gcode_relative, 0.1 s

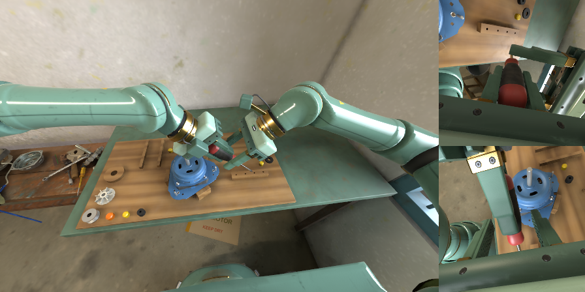R 402 -57 205, -1 71 -71, 100 1 -1, 58. L 400 -47 214, 1 -66 -75, 1 -75 66, 29. Base. Camera 163 -9 522, 65 -7 -75, -11 -99 0

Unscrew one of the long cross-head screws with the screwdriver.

T1 G91 G1 X-0.3 Y-1.5 Z1.7
T2 G91 G1 X0.0 Y0.0 Z0.0 A0.0 B0.0 C0.0 S0.2
